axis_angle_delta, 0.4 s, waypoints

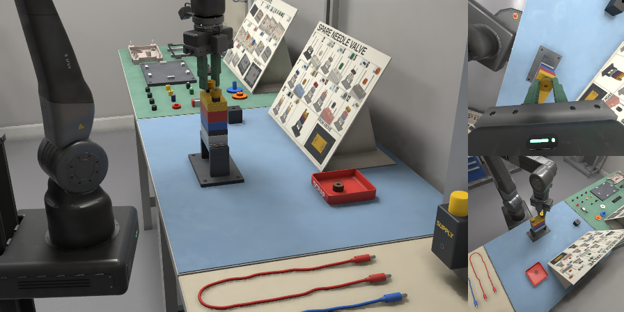R 358 131 205, -1 1 -100, 74 67 0, 26. Base. Camera 363 -1150 598, 3 91 -41, 100 -4 -1

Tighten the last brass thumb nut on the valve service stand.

position: 0.0 -0.1 0.0; rotation: -0.04 0.02 -1.00 9.9; gripper: 1.9
base: 0.0 0.0 0.0
